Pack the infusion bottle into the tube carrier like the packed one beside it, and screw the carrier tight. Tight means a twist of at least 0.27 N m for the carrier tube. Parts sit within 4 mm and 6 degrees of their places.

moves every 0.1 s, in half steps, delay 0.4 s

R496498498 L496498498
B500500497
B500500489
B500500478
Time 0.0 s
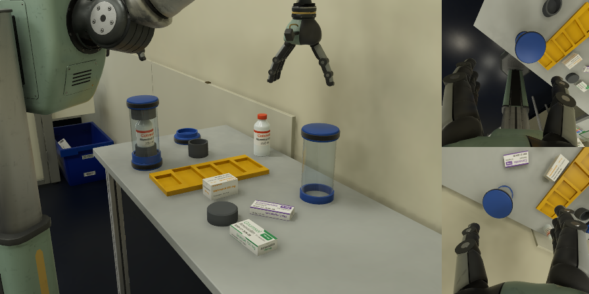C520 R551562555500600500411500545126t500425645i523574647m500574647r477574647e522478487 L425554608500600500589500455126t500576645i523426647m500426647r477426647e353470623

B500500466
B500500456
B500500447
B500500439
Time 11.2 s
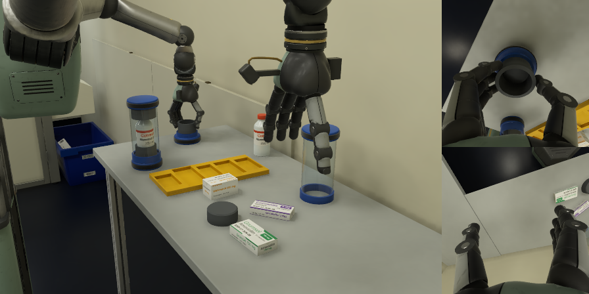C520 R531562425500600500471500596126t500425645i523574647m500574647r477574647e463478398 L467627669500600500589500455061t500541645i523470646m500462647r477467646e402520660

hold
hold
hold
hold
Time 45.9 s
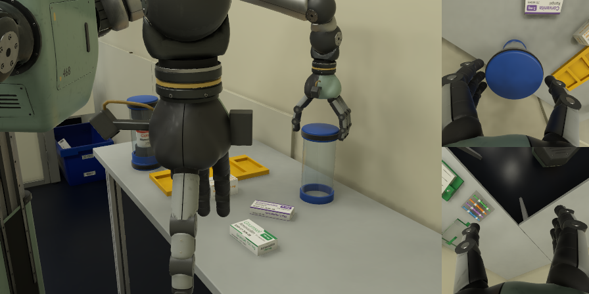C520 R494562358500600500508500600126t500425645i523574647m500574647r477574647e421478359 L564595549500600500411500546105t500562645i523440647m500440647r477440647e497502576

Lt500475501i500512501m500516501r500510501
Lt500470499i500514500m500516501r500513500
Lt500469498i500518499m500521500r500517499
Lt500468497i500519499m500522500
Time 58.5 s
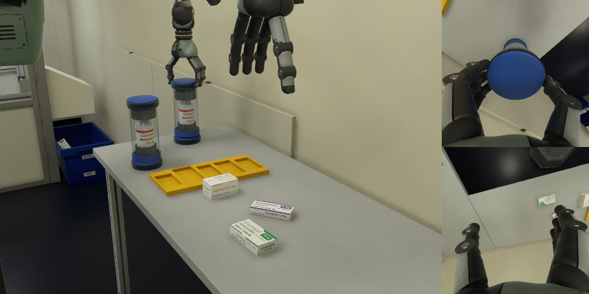C520 R518536434500600500466500594126t500425645i523574647m500574647r477574647e451451404 L467588669500600499410500544093t500556645i523450647m500446646r477452647e402483654

L495508497498590499500
L495506497496588498500
L494506499496590498500
L494508499498590499500
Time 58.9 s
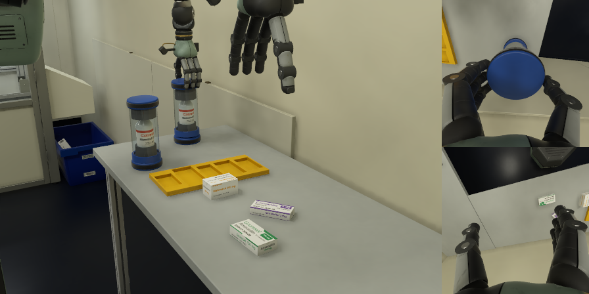C520 R518536434500600500466500594126t500425645i523574647m500574647r477574647e451451404 L467588669500600500457500590093t500556645i523450647m500446646r477452647e403480653

L494508499498590499500
L494508499497592501500
L494506499497590501500
L493508501497590501500
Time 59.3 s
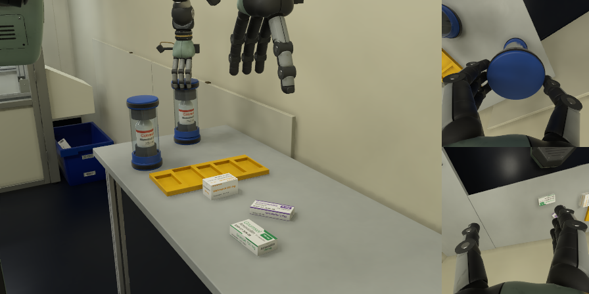C520 R518536434500600500466500594126t500425645i523574647m500574647r477574647e451451404 L467588668500600500522500598093t500557645i523450647m500446646r477452647e404477652

L493508501497590501500
L493508501497590501500
L493508501497590501500
L493508501499590502500
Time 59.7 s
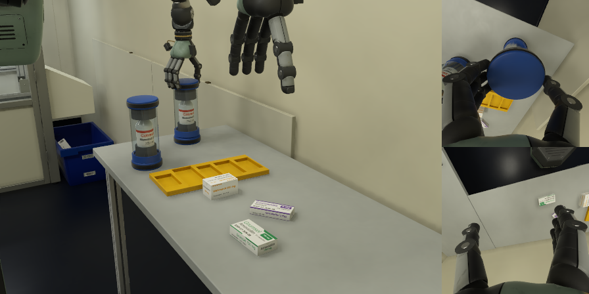C520 R518536434500600500466500594126t500425645i523574647m500574647r477574647e451451404 L467588668500600500578500563093t500557645i523450647m500446646r477452647e405475651

L493508501500590500500
L493506501500590500500
L495508502499588502500
L495508502499590502500
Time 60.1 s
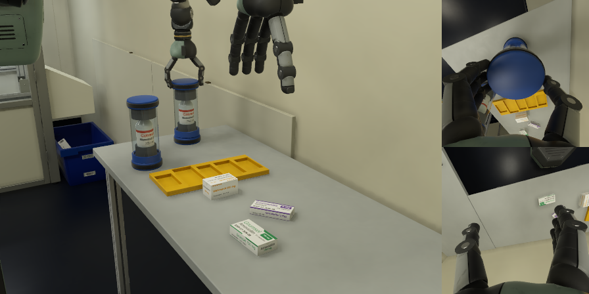C520 R518536434500600500466500594126t500425645i523574647m500574647r477574647e451451404 L467588668500600499600500501093t500557645i523450647m500446646r477452647e404476652

L495506502500590500500
L495508502500588500500
L495508502500580500500
L495506502500570500500
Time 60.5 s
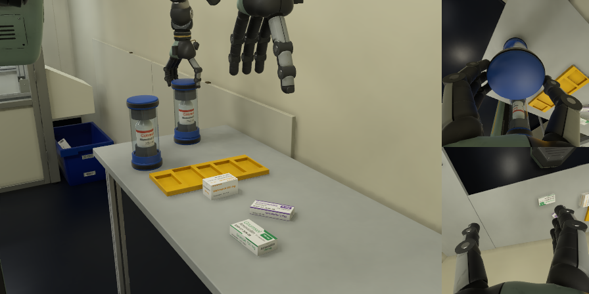C520 R518536434500600500466500594126t500425645i523574647m500574647r477574647e451451404 L466589668500600499579500439093t500557645i523450647m500446646r477452647e404476652

L495506502499544502500
L496506500499516502500
L496506500
hold
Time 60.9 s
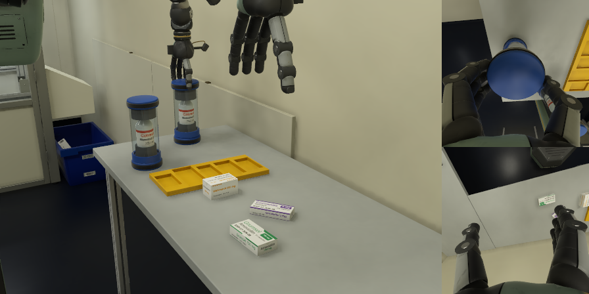C520 R518536434500600500466500594126t500425645i523574647m500574647r477574647e451451404 L466589669500600499529499404093t500557645i523450647m500446646r477452647e404476652

L497498501500500500500
hold
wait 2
L496496498
hold
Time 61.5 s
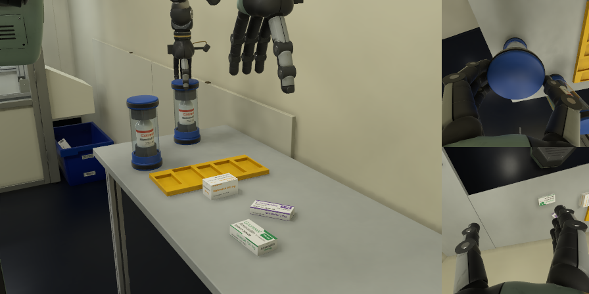C520 R518536434500600500466500594126t500425645i523574647m500574647r477574647e451451404 L466589669500600499516499401093t500557645i523450647m500446647r477452647e404476652

hold
hold
hold
L497498501t500483501i500509500m500510501r500508500
Lt500501500i500501500m500500501r500501500
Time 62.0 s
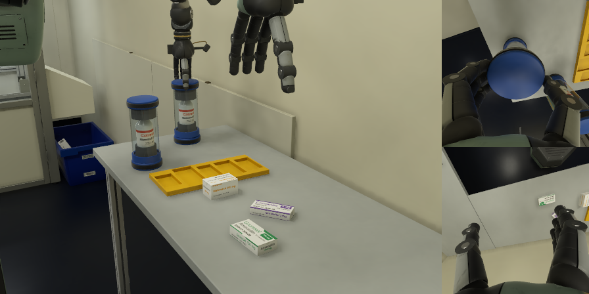C520 R518536434500600500466500594126t500425645i523574647m500574647r477574647e451451404 L466589669500600499516499401093t500557645i523450647m500446646r477452647e404475652

Li500499500m500499500r500499500
Lr500499500
Lt500499500i500499500m500499500r500499500
Lt500501500i500499500m500499500r500499500
Lt500504500i500494500m500495500r500494500
Lt500504500i500491500m500494500r500489500
Lt500502500i500494500m500496500r500492500
Lt500499500m500499500
Lm500502500
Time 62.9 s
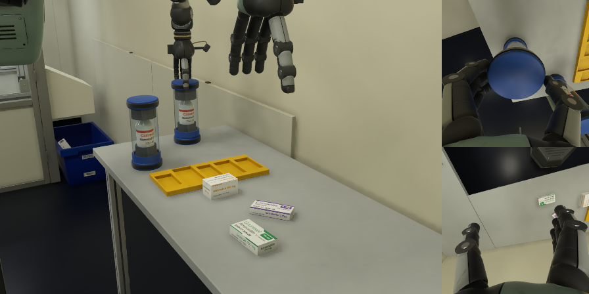C520 R518536434500600500466500594126t500425645i523574647m500574647r477574647e451451404 L466588669500600499516499401098t500560645i523448647m500443647r477450647e404476652

hold
L498498499500492500500t500503500i500497500m500499500r500497500
L500494500500478500500t500505500i500495500m500496500r500494500e500516504
L500492500500452500500i500495500e488538514
L497496501500422500500m500497500e481556520
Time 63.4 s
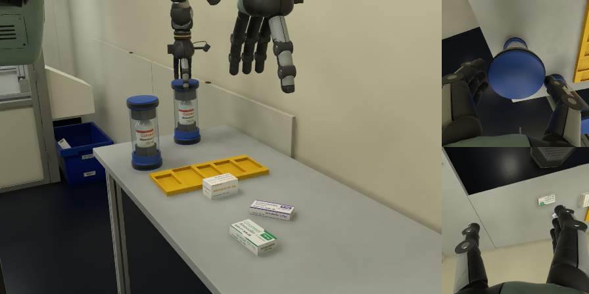C520 R518536434500600500466500594126t500425645i523574647m500574647r477574647e451451404 L466588669500600499516499401104t500561645i523441647m500439647r477441647e404476652

L495498502499404502500e486556515
L494498499499398502500
L495498497500398500500
L497498496502398501500
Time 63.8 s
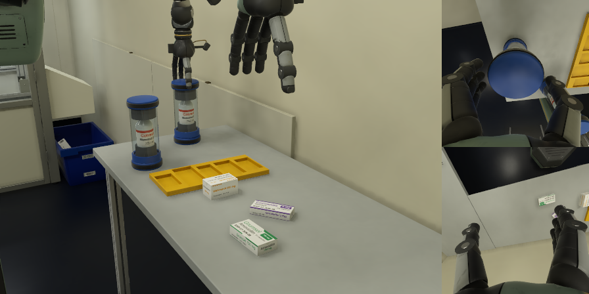C520 R518536434500600500466500594126t500425645i523574647m500574647r477574647e451451404 L467587669500600499535499406110t500565645i523437647m500437647r477437647e402479654

L498500495501398503500e511508496
L498498495499398502500
L499498497500400500500
L498500499502398501500
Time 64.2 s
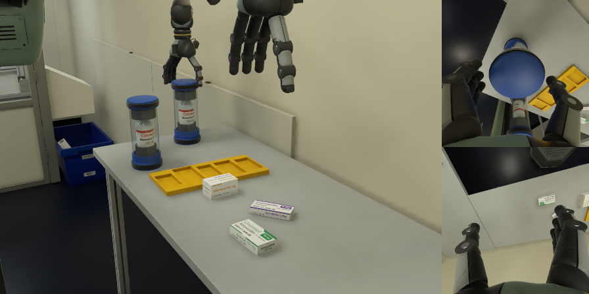C520 R518536434500600500466500594126t500425645i523574647m500574647r477574647e451451404 L466587669500600499589499454113t500566645i523436647m500436647r477436647e398488656

L498498499502396501500
L498498499500396500500e505498498
L497500496499398502500
L500498496500398500500e509496496
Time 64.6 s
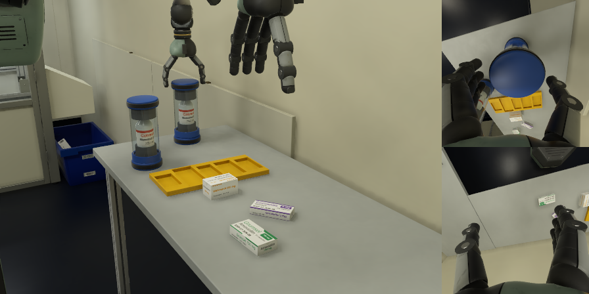C520 R518536434500600500466500594126t500425645i523574647m500574647r477574647e451451404 L466587668500600499596501528113t500566645i523436647m500435647r477436647e398490657

L499500497500398500500
L500496500500398500500e505504498
L499498502499396502500e511498496
L499500502499398502500
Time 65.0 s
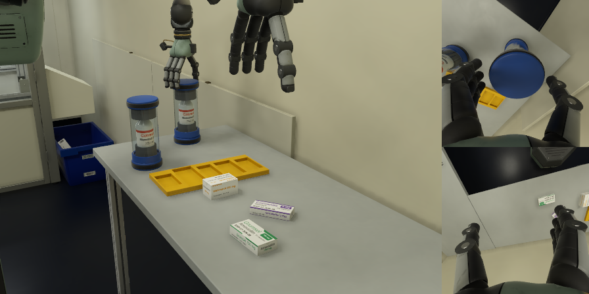C520 R518535434500600500466500594126t500425645i523574647m500574647r477574647e451451404 L466587668500600499549501587113t500566645i523436647m500435647r477436647e398491657

L500498500502398501500e509504496
L498498499502398501500e505500498
L500496500500400500500e509494496
L496498503499398502500
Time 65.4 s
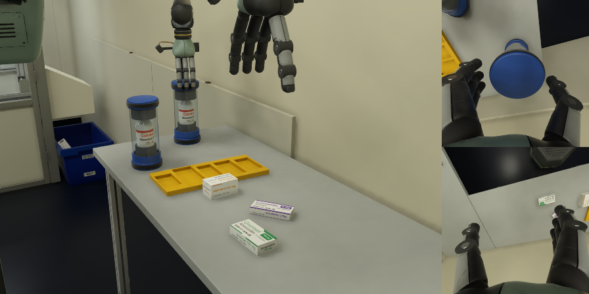C520 R518535434500600500466500594126t500425645i523574647m500574647r477574647e451451404 L467587668500600499474501597113t500566645i523436647m500435647r477436647e398491657

L497498501500398500500e506504496
L497500501500398500500e505498498
L497498501500412500500t500494501i500503500m500503500r500502500
L497498501500438500500t500491501i500506500m500506500r500506500
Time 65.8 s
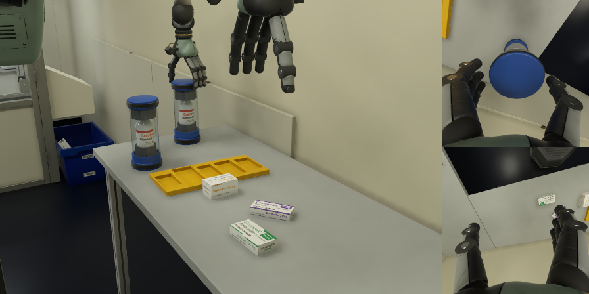C520 R518536434500600500466500594126t500425645i523574647m500574647r477574647e451451404 L467587668500600499415500552113t500566645i523436647m500435647r477436647e399491657

L496502500500464500500t500488500i500509500m500509500r500509500
Li500511500m500511500r500511500
Lt500503500i500511500m500511500r500511500
L498498499500502500500t500507500i500511500m500499500r500511500
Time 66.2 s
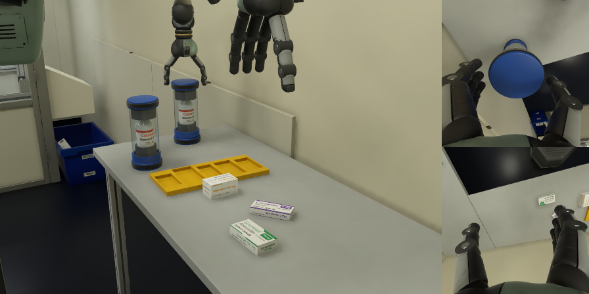C520 R518535434500600500466500594126t500425645i523574647m500574647r477574647e451451404 L468587669500600499402500482111t500565645i523436647m500436647r477436647e399491657

Lt500497501i500501500m500501500r500499500
L496498498500502500500t500483502i500504501m500508501r500503501
Lt500470500i500510500m500515500r500509500
Lt500469499i500514500m500516500r500513500
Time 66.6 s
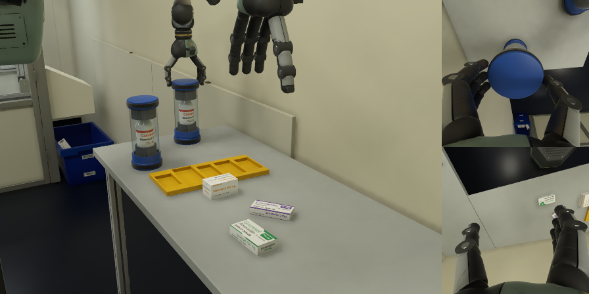C520 R518536434500600500466500594126t500425645i523574647m500574647r477574647e451451404 L467588669500600499406500467096t500559645i523448647m500445647r477448647e398492657

Lt500468497i500519498m500521499r500517498
Lt500467497m500522500r500518499
Lm500522499r500517499
Li500518499
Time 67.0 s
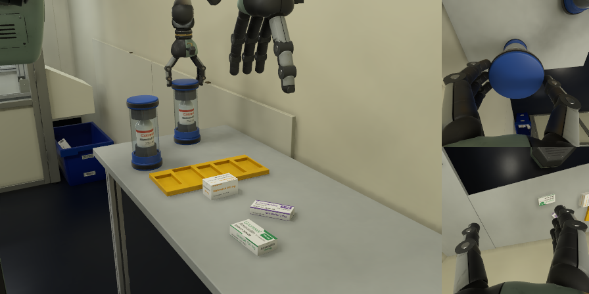C520 R518536434500600500466500594126t500425645i523574647m500574647r477574647e451451404 L467587669500600499405499468094t500557646i523450647m500446647r477450647e398492657

L498498499500506500500
L498502499500528500500
L496508498500554500500
L497514496500574500500
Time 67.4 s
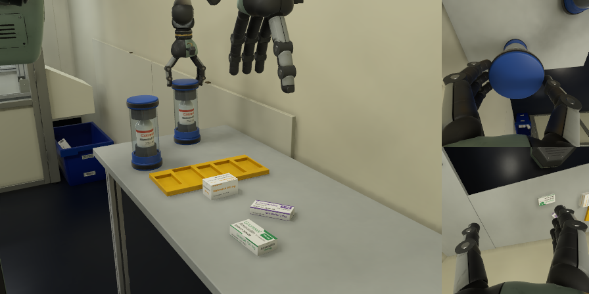C520 R518536434500600500466500594126t500425645i523574647m500574647r477574647e451451404 L467588669500600499405500468093t500557645i523452647m500447647r477451647e399492657

L496518498500586500500
L496522498498592499500
L496524498498592499500
L494526499500592500500i500515500m500519500
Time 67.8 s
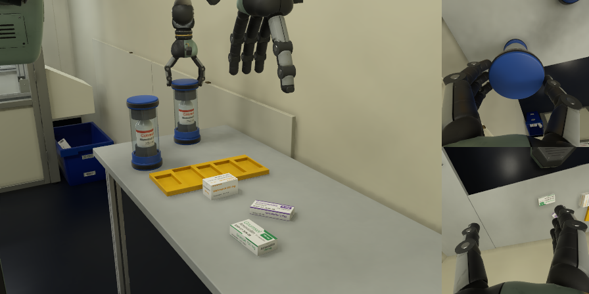C520 R518536434500600500466500594126t500425645i523574647m500574647r477574647e451451404 L468588669500600499401500488092t500557645i523452647m500447646r477452647e399492656

L494528499500592500500
L494528499498594499500
L493528501498592499500
L493528501498592499500
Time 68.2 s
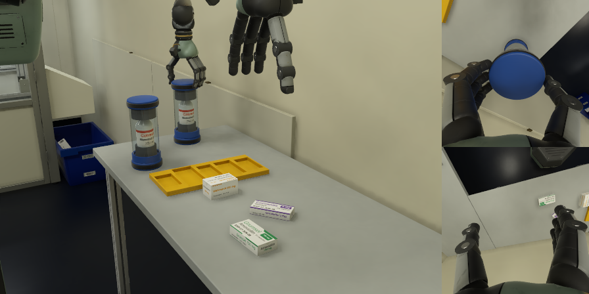C520 R518536434500600500466500594126t500425645i523574647m500574647r477574647e451451404 L468588668500600499414500551093t500558645i523453646m500448646r477452647e400490656

L493528501497592501500
L495528502497594501500
L495530502498592499500
L495528502498592499500
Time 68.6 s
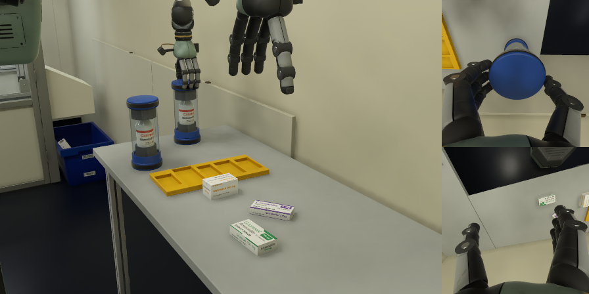C520 R518536434500600500466500594126t500425645i523574647m500574647r477574647e451451404 L467588668500600500464500593093t500558644i523453646m500448646r477453647e400488656

L495528502499594502500
L495528502499592502500
L495528502497594501500
L495528502498592499500
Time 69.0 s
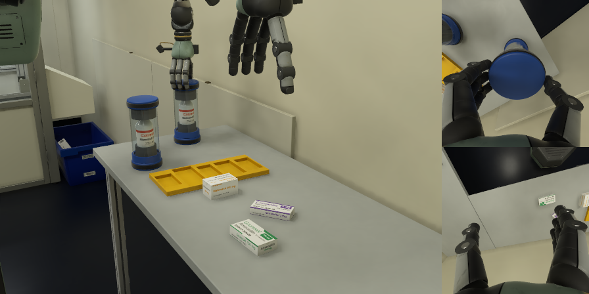C520 R518536434500600500466500594126t500425645i523574647m500574647r477574647e451451405 L467589668500600500531500595093t500558644i523452646m500448646r477452647e401486655

L495528502498592499500
L495528502499590502500
L496528503500578500500
L497528501498566499500
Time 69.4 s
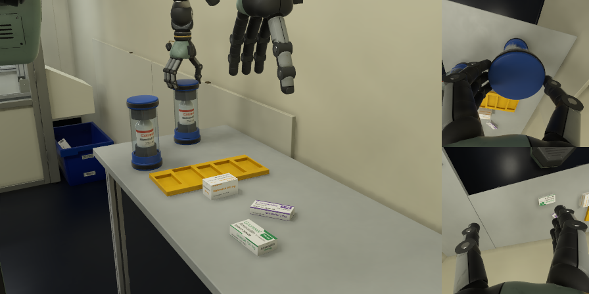C520 R518536434500600500466500594126t500425645i523574647m500574647r477574647e452451405 L467589668500600499584500554093t500558644i523452646m500447646r477452646e402483654

L496528500497558501500
L495530502498556499500
L496528500498554499500
L496528500500554500500
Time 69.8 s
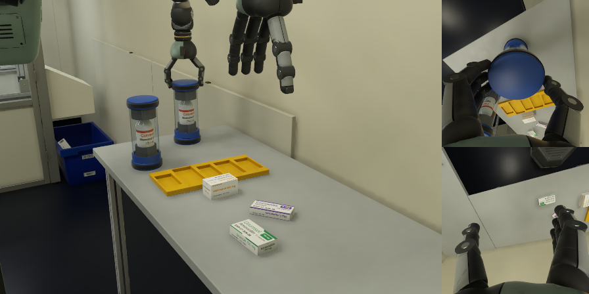C520 R518536434500600500466500594126t500425645i523574647m500574647r477574647e451451404 L467589669500600500600500493093t500557644i523451646m500447646r477451646e403481653

L497530501498556499500
L496530500497556501500
L493528501497546501500
L498502504500484500500
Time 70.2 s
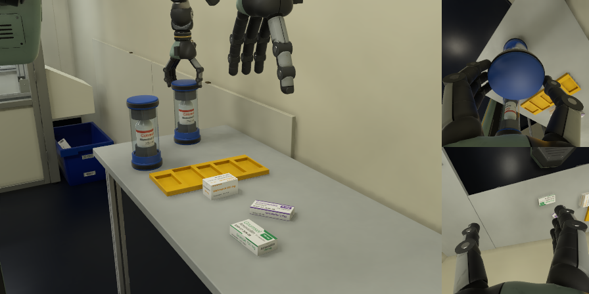C520 R518536434500600500466500594126t500425645i523574647m500574647r477574647e451451404 L467589669500600499589500454093t500557644i523451646m500447646r477451646e404479653

hold
hold
hold
hold
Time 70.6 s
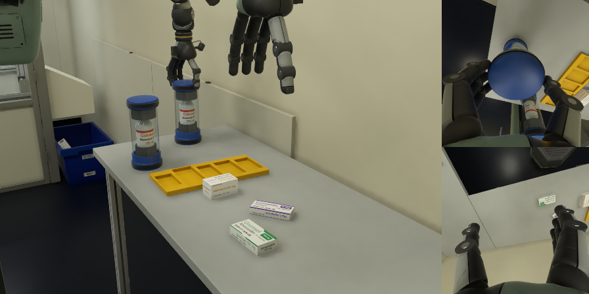C520 R518536433500600500466500594126t500425645i523574647m500574647r477574647e451451404 L467589669500600500567500426093t500557644i523451646m500447646r477451646e406477651

L496498500
L497498501
hold
hold
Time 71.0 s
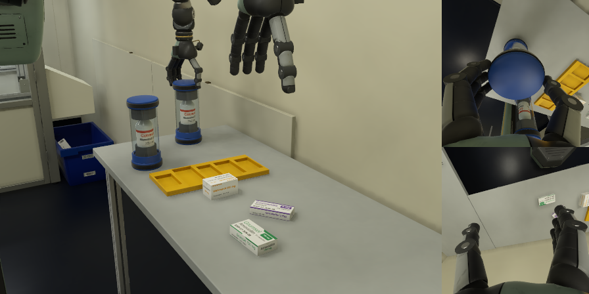C520 R518536434500600500466500594126t500425645i523574647m500574647r477574647e451451404 L468589669500600500577500436093t500557644i523451647m500447646r477451647e404477652

hold
Lt500483501i500508500m500510501r500508500
Lt500499500i500500501m500500501r500500501
Lt500501500i500499500m500499500r500499500
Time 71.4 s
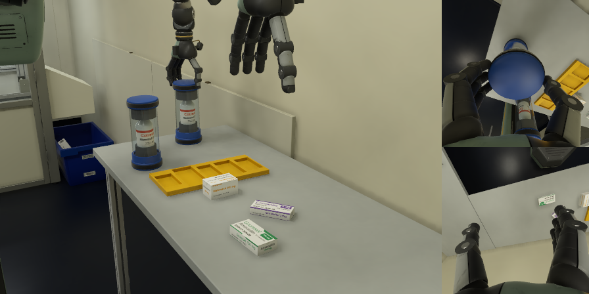C520 R518536434500600500466500594126t500425645i523574647m500574647r477574647e451451404 L468589669500600500577500436093t500557644i523452647m500447646r477452647e404477652

Li500499500
Li500499500m500499500r500499500
Lt500500501
Lt500503500i500495500m500495500r500495500
Lt500505500i500491500m500493500r500491500
Lt500504500r500491500
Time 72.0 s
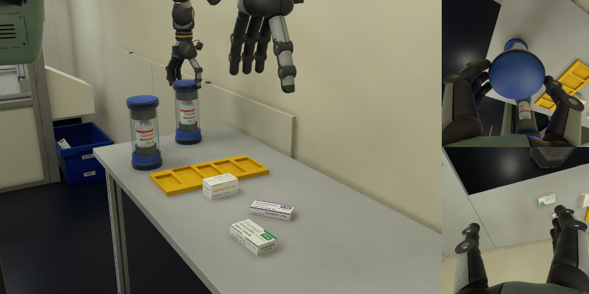C520 R518536434500600500466500594126t500425645i523574647m500574647r477574647e451451404 L468589669500600500577500436097t500560644i523450647m500445646r477450647e404477652

Lt500501500m500498500
Lt500498500m500501500
Li500499499
L496490498t500501500i500497499m500498500r500497499
L496476500t500505500i500493499m500495500r500494499e491502504
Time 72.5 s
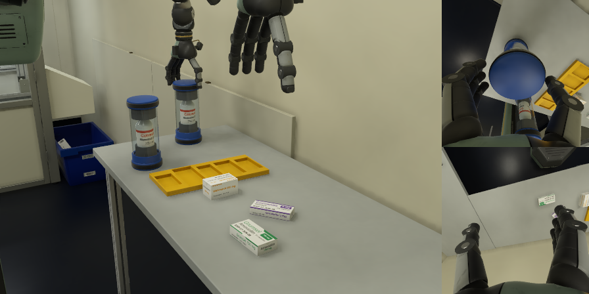C520 R518536434500600500466500594126t500425645i523574647m500574647r477574647e451451404 L467589669500600500577500436107t500564644i523442647m500439647r477442647e404477652

L495452502t500508501i500490500m500491500r500491500e482502509
L492428498t500507501i500491500m500492500r500492500e475496510
L486418484t500505500e469486509
L472422459
L461438440
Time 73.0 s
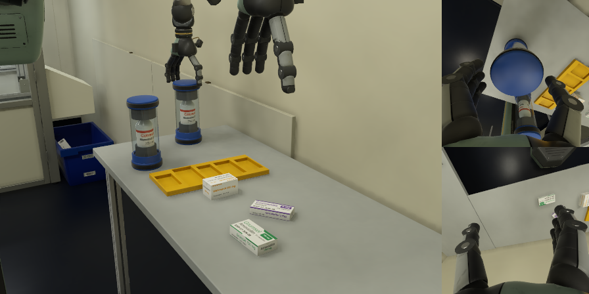C520 R518536434500600500466500594126t500425645i523574647m500574647r477574647e451451404 L467585669500600500577500436112t500565644i523436646m500436647r477436646e403477653

L454462427
L457482434
L469490451
L480494472
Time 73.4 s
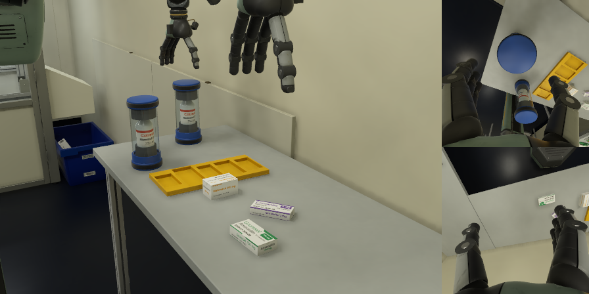C520 R518536434500600500466500594126t500425645i523574647m500574647r477574647e451451404 L463569664501600500577500436124t500571645i523429646m500429647r477430646e394474655

L492498489
hold
hold
hold
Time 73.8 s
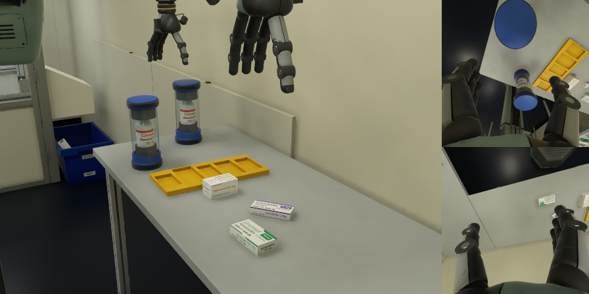C520 R518536434500600500466500594126t500425645i523574647m500574647r477574647e451451404 L456565651500600500577500436125t500572644i523429646m500429647r477430646e385472657

hold
hold
hold
hold
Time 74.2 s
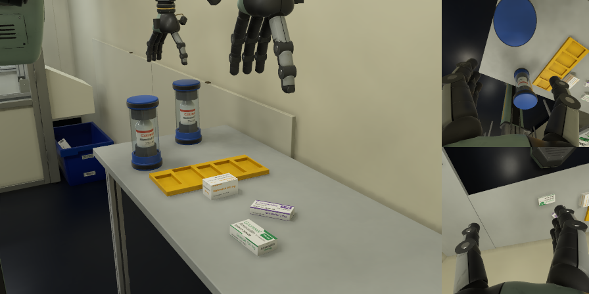C520 R518536434500600500466500594126t500425645i523574647m500574647r477574647e451451404 L456565651500600500577500436125t500572644i523429646m500429647r477430646e385472658

hold
hold
hold
hold
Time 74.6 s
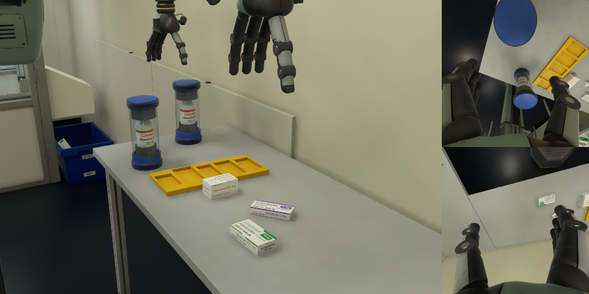C520 R518536434500600500466500594126t500425645i523574647m500574647r477574647e451451404 L455565651500600500577500436125t500572644i523429646m500429647r477430646e385472658

hold
hold
hold
hold
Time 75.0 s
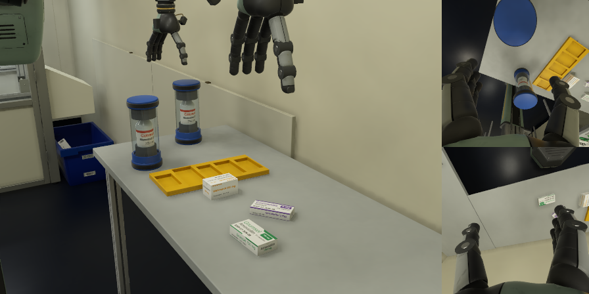C520 R518536434500600500466500594126t500425645i523574647m500574647r477574647e451451404 L455565651500600500577500436125t500572644i523429646m500429647r477430646e385472658

done
